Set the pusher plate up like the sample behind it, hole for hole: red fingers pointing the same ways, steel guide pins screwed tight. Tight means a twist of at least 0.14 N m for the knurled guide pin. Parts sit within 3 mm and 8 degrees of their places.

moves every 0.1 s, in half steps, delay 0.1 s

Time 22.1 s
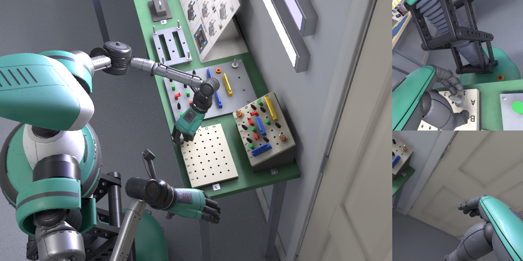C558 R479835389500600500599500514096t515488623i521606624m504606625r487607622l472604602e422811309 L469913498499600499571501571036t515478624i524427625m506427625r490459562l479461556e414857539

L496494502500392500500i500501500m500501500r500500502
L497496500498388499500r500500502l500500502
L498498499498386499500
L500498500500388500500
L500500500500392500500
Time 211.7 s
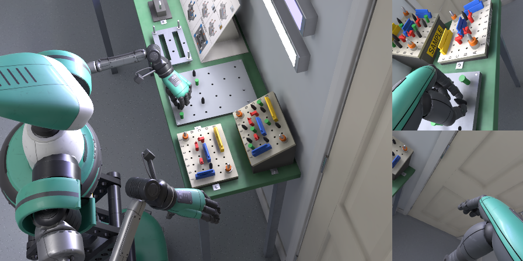C558 R479835389500600500599500514096t515488623i521606624m504606625r487607622l472604602e422810309 L462915532503600498424503565002t515466624i516442626m506456574r490460566l479461560e363870532

L499498502t501494498i501506497m500500497r500500497l501500497
L499486502t501492498i501505498
L500466500m500500497r500500497
L501438498m500500497r500500497l500500497
L503420490t501494499i501506499m500500497
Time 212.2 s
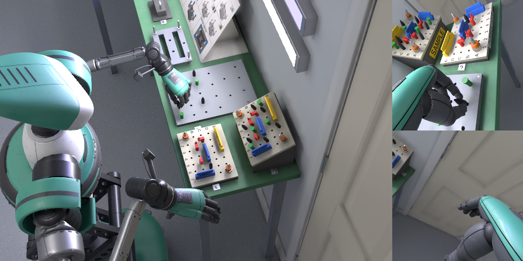C558 R479835389500600500599500514096t515488623i521606624m504606625r487607622l472604602e422810309 L462911532503600498424503565001t515466624i516443625m506456571r491460562l479461557e363869533

L509422459m500500497r500500497
L517438422m500500497r499499498l500499499
L525460391
L529478373
L530492365m500500499r500499499l500499499e545526481
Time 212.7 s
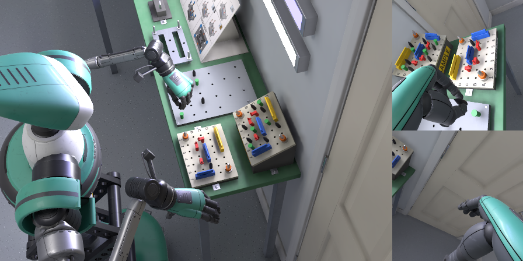C558 R479835389500600500599500514096t515488623i521606624m504606625r487607622l472604602e422810309 L466895515502600499424503565001t515466624i516443626m506456566r490459559l479460554e367868536

L530502362e551534469
L529514363e556538460
L529528369e552540452
L526546387
L521560410
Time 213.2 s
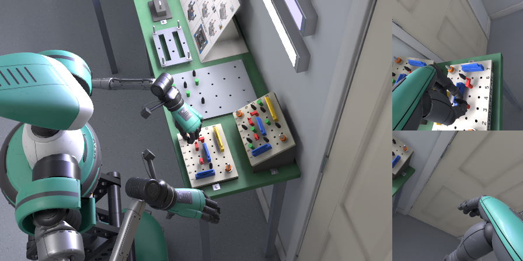C558 R479835389500600500599500514096t515488623i521606624m504606625r487607622l472604602e422810309 L473899481502600499424502565001t515466624i516443626m506456566r490459558l478459553e380876528

L511560446
L504546475
L499526494
hold
hold
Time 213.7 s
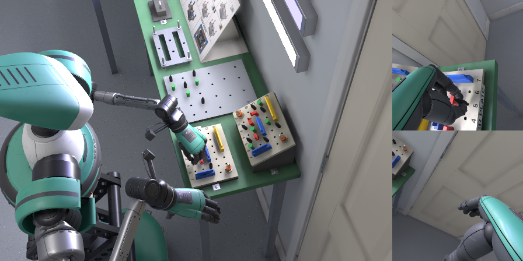C558 R479835389500600500599500514096t515488623i521606624m504606625r487607622l472604602e422810309 L475910471503600499424503565001t515466624i516443626m506456566r490459558l478459553e382880521

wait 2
L503502500
L503504500
L503506500
L500506500
hold
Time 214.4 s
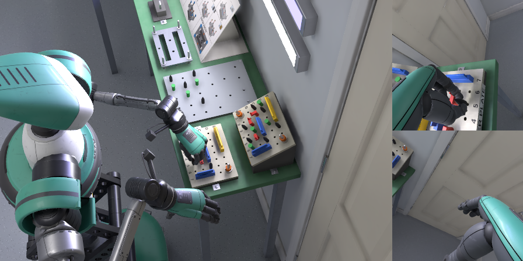C558 R479835389500600500599500514096t515488623i521606624m504606625r487607622l472604602e422810309 L476911471503600498424503565001t515466624i516443626m506456566r490459558l478459553e382880521

L498504499
L500506500
L500510500
L500510500
hold
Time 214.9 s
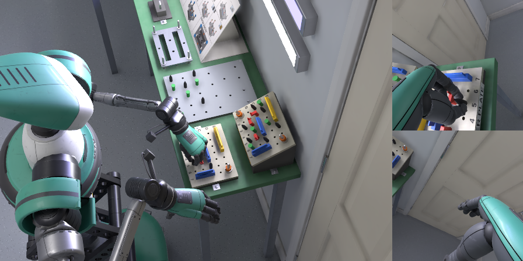C558 R479835389500600500599500514096t515488623i521606624m504606625r487607622l472604602e422810309 L476912471503600498424503565001t515466624i516443626m506456566r490459558l478459553e382880521

L500502500
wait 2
L500500500500502500500t501497499i500503499
L500500500500504500500t501500500i500501500
Lt500501500i500499500
Lt500502500i500498500
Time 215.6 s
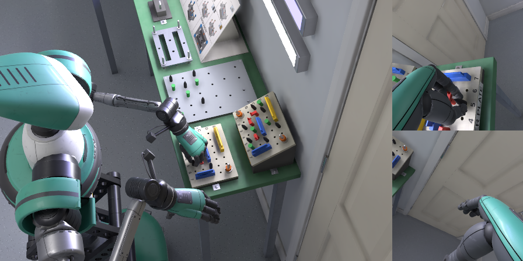C558 R479835389500600500599500514096t515488623i521606624m504606625r487607622l472604602e422810309 L476913471503600498425503566002t515466625i516443626m506456566r490459558l478459553e382880521

L499500502t500502500i500497500
L499496502t500503500i500497500
L499480502t500503500i499494500m500500502r500500502l500500502
L499464502t500502500i499496500r500500504
L499450504m500502504l501502503
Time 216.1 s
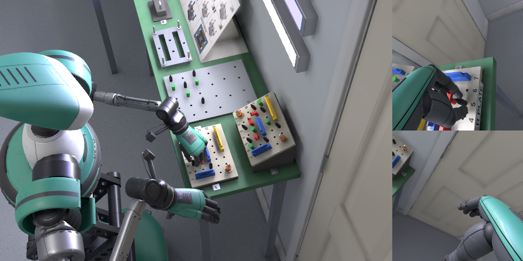C558 R479835389500600500599500514096t515488623i521606624m504606625r487607622l472604602e422810309 L476912472503600498425503566007t515470625i516439626m506456566r490459559l478459553e382880521

L497446513499498502500m500502504r500500503l501502503
L490456546500492500500t500501500i500498500m500501504r500500502l501501504e487490517
L482476579500484500500r500500502l500500503
L476492607500476500500m500500502r500500502
L473496621500470500500m500499502l500500501
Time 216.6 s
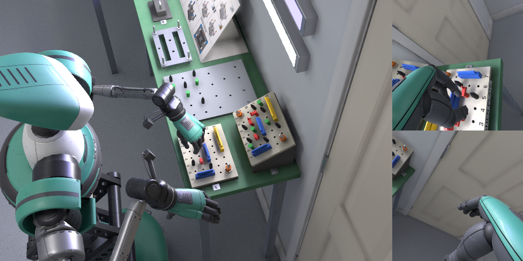C558 R479835389500600500599500514096t515488623i521606624m504606625r487607622l472604602e422810309 L474901480503600498421503562010t515471625i516435626m506458572r490459564l479461559e379878525

L473500625500468500500r500501501e428474518
L474504623502468501500r500501501e435480506
L475514619502470501500m500499501
L478524609502474501500
L483532575500482500500
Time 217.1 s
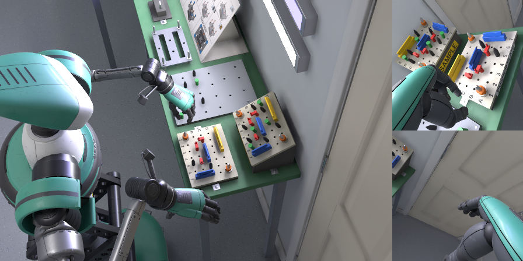C558 R479835389500600500599500514096t515488623i521606624m504606625r487607622l472604602e422810309 L467902511504600499408504539011t515471625i516434626m506457574r490460566l479461559e362871530

L491532541
L497522513502498501500
hold
hold
hold
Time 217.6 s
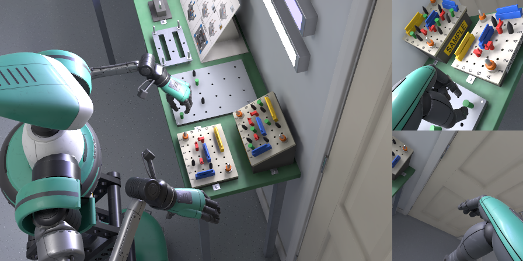C558 R479835389500600500599500514096t515488623i521606624m504606625r487607622l472604602e422810309 L465908521503600499405504532011t515471625i516434626m506456574r490460566l479461559e358870529

L500512500
L500524500t500497500i500505500
L500526500t500495500i500507500
L500518500t500495500i500507500
L500510500t500495500i501508500
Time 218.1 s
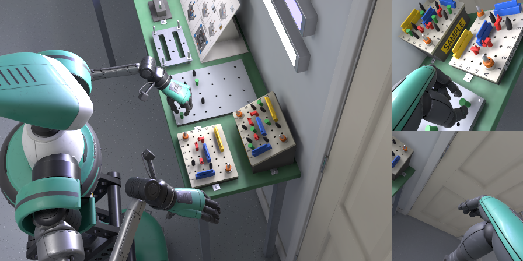C558 R479835389500600500599500514096t515488623i521606624m504606625r487607622l472604602e422810309 L465911521503600499405503532007t515469625i516438626m506456574r490460566l479461559e358871528

Lt500499499i501504499
Lt500495498i501508497m500500498r500500499l500500499
Lt500493498i501508497m500500497r500500497l501500497
L500500500t501491498m500500497
L500486500m500500497r500500497
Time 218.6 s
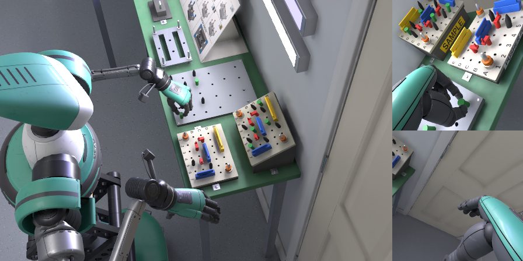C558 R479835389500600500599500514096t515488623i521606624m504606625r487607622l472604602e422810309 L465912521503600500405503532004t515468624i516442626m506456573r490460565l479461558e358871528

L500466500m500500497r500500497l500500498
L500434497
L503408490500498497500i501508497m500500497r500500497l500500498
L509404459500500493500
L514416425503500490500m500500497r500499498l500499498e526512499
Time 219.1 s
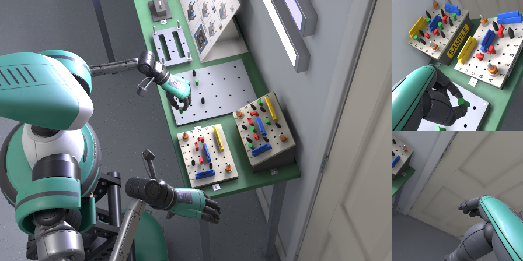C558 R479835389500600500599500514096t515488623i521606624m504606625r487607622l472604602e422810309 L465901520504600500405504531003t515467624i516442626m507456569r490460560l479461555e359870530

L520440392504500488500e537522488
L526464374503500490500e549530479
L530486365t501493498r499498499l500499499e565536471
L530504365498500499500e577542458
L531524367496500505500e577542445
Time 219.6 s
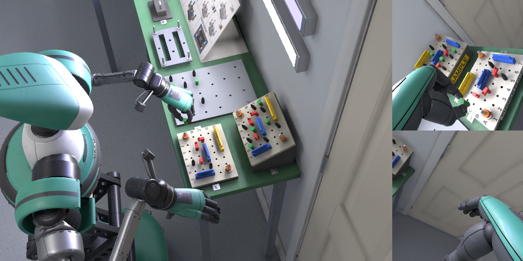C558 R479835389500600500599500514096t515488623i521606624m504606625r487607622l472604602e422810309 L471888494512599502406511531003t515467624i516442626m507456566r490459558l479460553e369875527

L527544375496500512500e569538437
L522566401496502512500e542526442
L515582431496502509500e513518457
L507574465
L500552487499500502500
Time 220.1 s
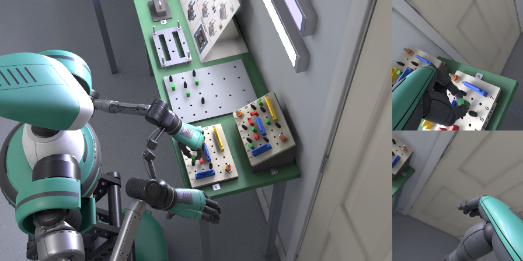C558 R479835389500600500599500514096t515488623i521606624m504606625r487607622l472604602e422810309 L477900467504600500405504531003t515467624i516442626m507456566r490458558l478459552e383883514

L497526500
L499510502
hold
hold
hold
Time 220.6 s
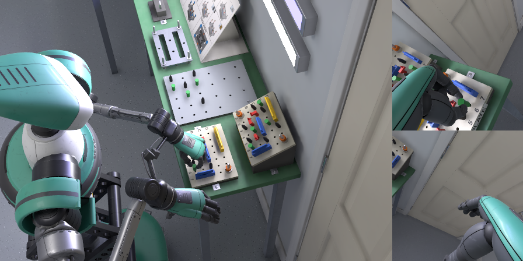C558 R479835389500600500599500514096t515488623i521606624m504606625r487607622l472604602e422810309 L477907465504600500405503531003t515467624i516442626m507456566r490458558l478459552e382884512

L502500501502500501500
L503502500
L504504498502500501500
L501506498
hold
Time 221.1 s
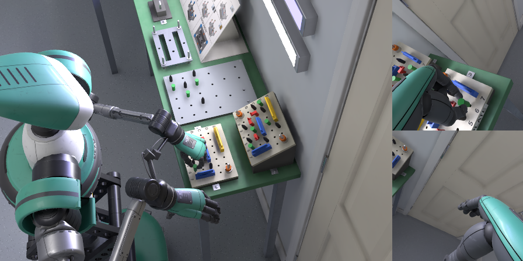C558 R479835389500600500599500514096t515488623i521606624m504606625r487607622l472604602e422810309 L478908465503600501405502531003t515467624i516442626m507456566r490458558l478459552e383884512

L497504500
L500506500
L500510500
L500512500
hold
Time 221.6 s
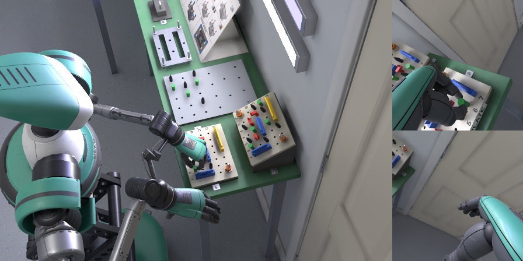C558 R479835389500600500599500514096t515488623i521606624m504606625r487607622l472604602e422810309 L478910465503600501405502531003t515467624i516442626m507456566r490458558l478459552e382884512

hold
hold
Lt501496499i501503499
L500500500500502500500t500499500i500501500
Lt500501500i500499500
Lt500502500i500499500
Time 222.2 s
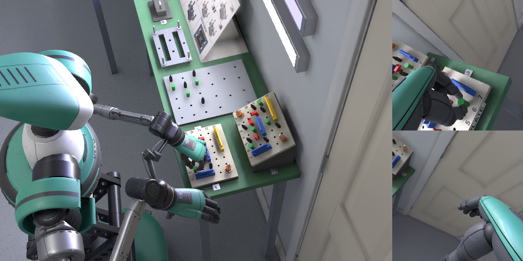C558 R479835389500600500599500514096t515488623i521606624m504606625r487607622l472604602e422810309 L478911465503600501405502532004t515468625i516441626m507456566r490458558l478459552e382884512

L499498502t500503500i500498500
L497494500t500503500i499497500
L497480500t500504500i499494500m500500502r500501502l500501502
L499466504t500500499i499497500r500501504l501502503
L503462522499502502500t500499500m500500502r500500504l501501505
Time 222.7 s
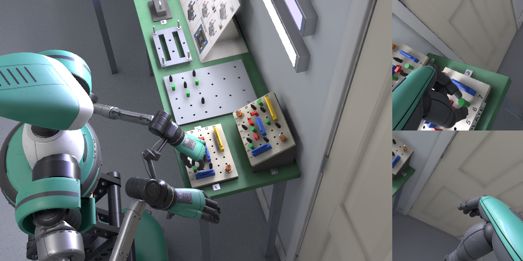C558 R479835389500600500599500514096t515488623i521606624m504606625r487607622l472604602e422810309 L477909465503600501405502532010t515472625i515438626m507456566r490458558l478459553e382884512

L505468549499502504500t500498500m500500502r500500504
L509480590498504506500m500500502r500500502l500500503
L513492621498506506500m500500502r500500502
L513498638496506505500m500500502r500500502l500500502
L513500641498506503500m499500502
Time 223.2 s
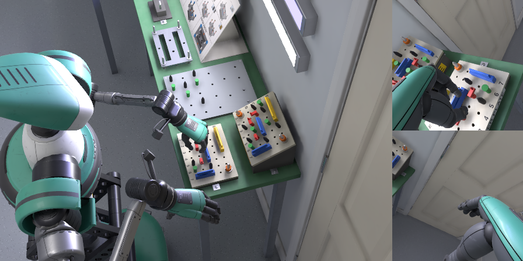C558 R479835389500600500599500514096t515488623i521606624m504606625r487607622l472604602e422810309 L479902481500600499406500535010t515471625i515436626m507456569r490458563l478461558e383880522

L513500641499508502500m499500502r500501501e484466551
L513500641501508498500m500500502r500501501e488468542
L512500640501506496500m500500502e492470537
L511500637501506496500m500500502e497472533
L509502623499506494500m500500502
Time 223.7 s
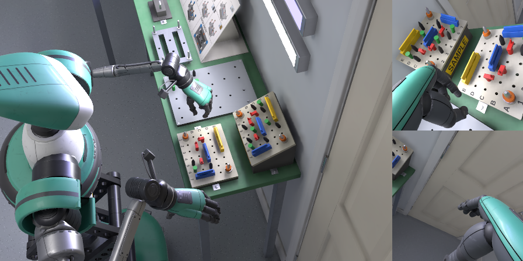C558 R479835389500600500599500514096t515488623i521606624m504606625r487607622l472604602e422810309 L482902517500600498409500541009t515470624i515436626m506456572r490459566l478461560e379871535

L509506600500504493500
L505518559
L502528524
L500522503
hold
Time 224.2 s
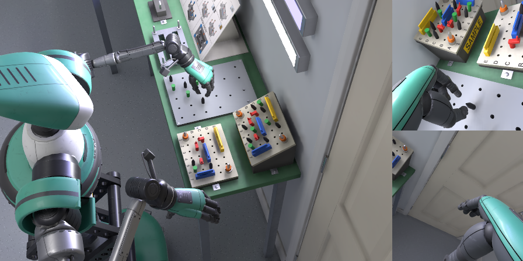C558 R479835389500600500599500514096t515488623i521606624m504606625r487607622l472604602e422810309 L484905538503600498410504544009t515470624i515436626m506456574r490459566l478461560e380868538

hold
hold
L498512499
L498524499
L498532499
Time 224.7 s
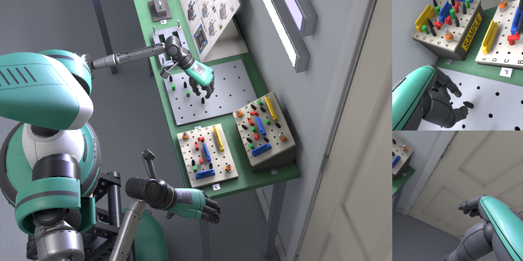C558 R479835389500600500599500514096t515488623i521606624m504606625r487607622l472604602e422810309 L484908538503600498410503543009t515470624i515436626m506456574r490459566l478461560e380868538

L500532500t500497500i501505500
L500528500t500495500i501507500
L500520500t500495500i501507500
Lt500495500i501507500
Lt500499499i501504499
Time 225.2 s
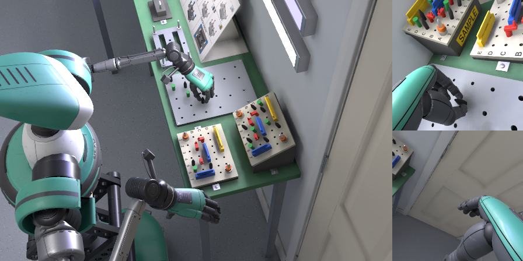C558 R479835389500600500599500514096t515488623i521606624m504606625r487607622l472604602e422810309 L484915538503600498410504543002t515466625i516442626m506456574r490459566l478461560e380870536

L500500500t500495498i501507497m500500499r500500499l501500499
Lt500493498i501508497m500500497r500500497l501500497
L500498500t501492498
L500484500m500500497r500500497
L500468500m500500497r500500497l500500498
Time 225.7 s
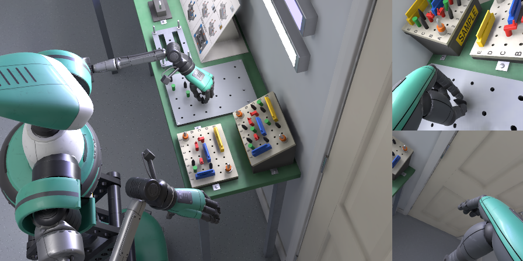C558 R479835389500600500599500514096t515488623i521606624m504606625r487607622l472604602e422810309 L484915538503600498410504543001t515466624i516444626m506456571r490459563l479461557e380870536

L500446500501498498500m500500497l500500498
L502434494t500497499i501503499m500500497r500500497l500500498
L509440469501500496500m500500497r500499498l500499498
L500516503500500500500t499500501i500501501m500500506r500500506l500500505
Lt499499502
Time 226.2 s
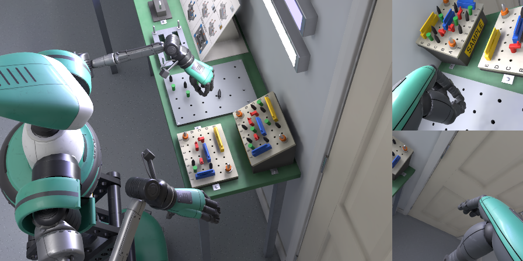C558 R479835389500600500599500514096t515488623i521606624m504606625r487607622l472604602e422810309 L485902534506600499410505543000t516461623i517449625m506456567r490459560l478460554e380868538

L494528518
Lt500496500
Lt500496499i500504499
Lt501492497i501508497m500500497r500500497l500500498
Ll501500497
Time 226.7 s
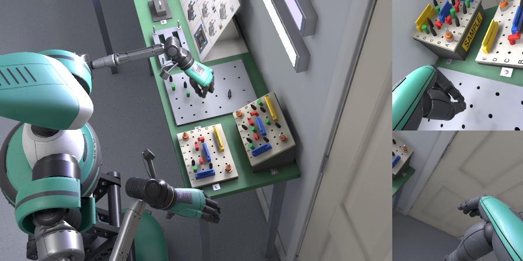C558 R479835389500600500599500514096t515488623i521606624m504606625r487607622l472604602e422810309 L484908538504600499410504543000t515460625i517449626m506456574r490460566l478461560e379868538

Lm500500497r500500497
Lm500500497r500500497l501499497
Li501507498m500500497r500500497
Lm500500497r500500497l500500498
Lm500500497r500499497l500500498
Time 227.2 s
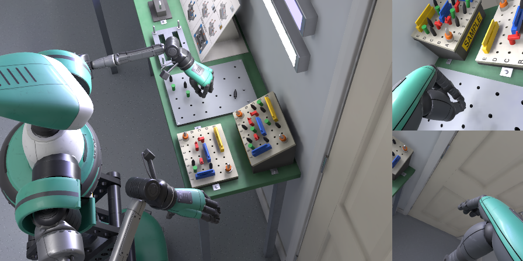C558 R479835389500600500599500514096t515488623i521606624m504606625r487607622l472604602e422810309 L484908538504600499410504543000t515460624i517449625m506456569r490460561l479460555e379868538

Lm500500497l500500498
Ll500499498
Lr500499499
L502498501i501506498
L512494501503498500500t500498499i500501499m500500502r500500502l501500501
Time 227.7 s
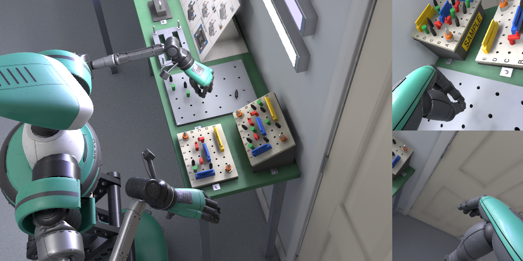C558 R479835389500600500599500514096t515488623i521606624m504606625r487607622l472604602e422810309 L484908538504600499410504543000t515460624i517450625m507456566r490458558l478459553e379868538

L526490505507494498500t500505500i499492501m500500506r500501505l501501504
L548492509520482493500t500510500i498485501m500501508r500501504l500501503
L567498511534472491500i498488500m500500506
L583500510544466488500m500500502r500500502l500500502
L590500511548462489500i500498499m500500501e572526459
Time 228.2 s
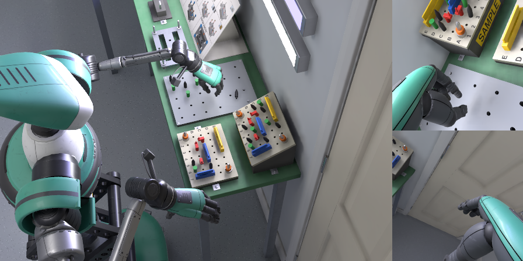C558 R479835389500600500599500514096t515488623i521606624m504606625r487607622l472604602e422810309 L495906540507598517405501530007t515469624i515437626m507457573r490459563l478460556e385869537

L588502510549464492500t500501500i500499500r500500502
L581504509544468496500r500500502l500500502
L558510506531480496500
L535514504515490497500l500501501
L513512503
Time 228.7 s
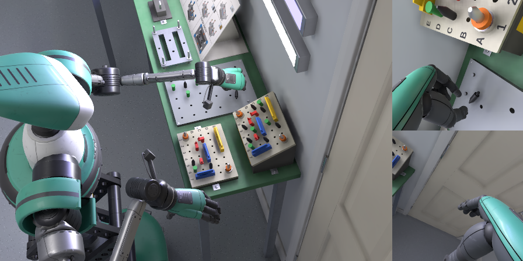C558 R479835389500600500599500514096t515488623i521606624m504606625r487607622l472604602e422810309 L513908544503587549400500505009t515470624i515436626m507457574r490459566l479460559e404873527

hold
hold
L500500500502500501500
hold
hold
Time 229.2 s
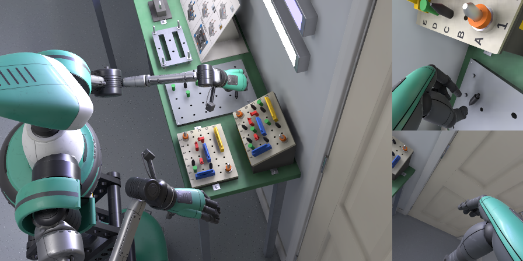C558 R479835389500600500599500514096t515488623i521606624m504606625r487607622l472604602e422810309 L514909545502586550400500505009t515470624i515436626m507457574r490459566l479461559e405873525

L498506499
L501512498
L501520498
L501522498
L500524500
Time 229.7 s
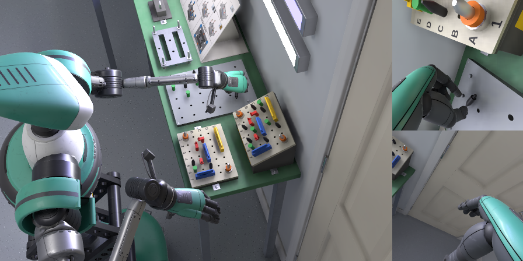C558 R479835389500600500599500514096t515488623i521606624m504606625r487607622l472604602e422810309 L515912545502586550400500505009t515470624i515436626m507457574r490459566l479461559e406874525

L500520500
L500510500
hold
L499500502
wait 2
L500504500
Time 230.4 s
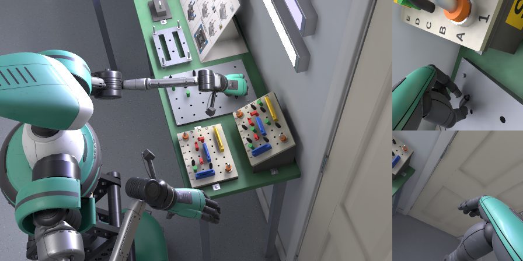C558 R479835389500600500599500514096t515488623i521606624m504606625r487607622l472604602e422810309 L515915545502586550400500505009t515470624i515436626m507457574r490459566l479461559e405874524

L500508500
L500510500
L500508500
hold
L500500500i500499500
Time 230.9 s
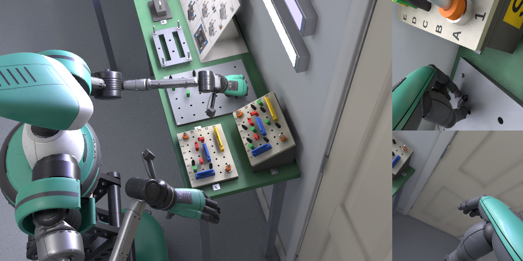C558 R479835389500600500599500514096t515488623i521606624m504606625r487607622l472604602e422810309 L515916545503586550400500505009t515470624i515437625m507457574r490459566l479461559e405874524

hold
hold
Li500499500
hold
hold
L499500502
L499502502
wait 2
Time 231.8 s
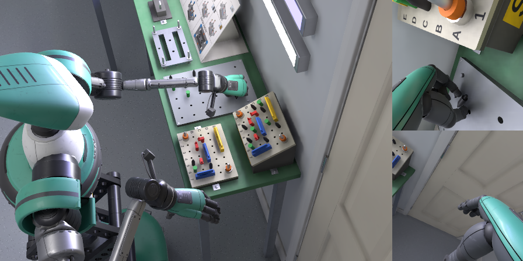C558 R479835389500600500599500514096t515488623i521606624m504606625r487607622l472604602e422810309 L515916545502586550400500505009t515470624i515436625m507457574r490459566l479461559e405874524

Lt500495500i500503500
Li500504500
Lt500495500
Lt500500499i501505500
Li501505500
Li501505500
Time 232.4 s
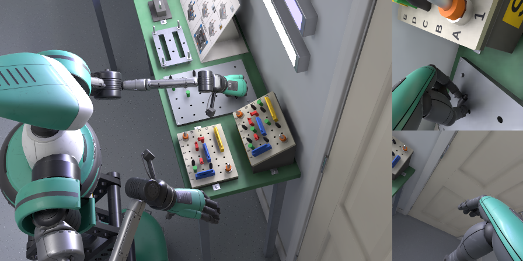C558 R479835389500600500599500514096t515488623i521606624m504606625r487607622l472604602e422810309 L515916545502586550400500505005t515468624i515439626m507457574r490459566l479461559e405874524

Lt500501500i501506500
Lt500501501i501506500
Li501507499
Lt500497499
Lt500494499i501508498m500500498r500500498l500500499
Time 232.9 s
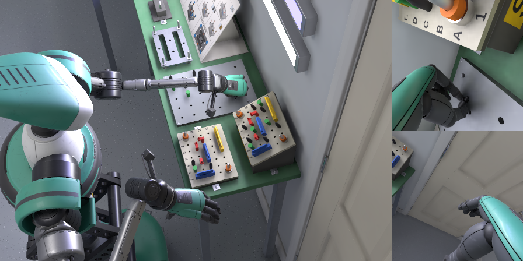C558 R479835389500600500599500514096t515488623i521606624m504606625r487607622l472604602e422810309 L515916545503586550400500505004t515470625i516444626m507457574r490459566l479461559e405874524

L499502502500500500500i501507498m500500497r500500497l501500498
Lm500500497l501500497
Li501507498m500500497r500500497
Lt501495499m500500497l500499498
hold
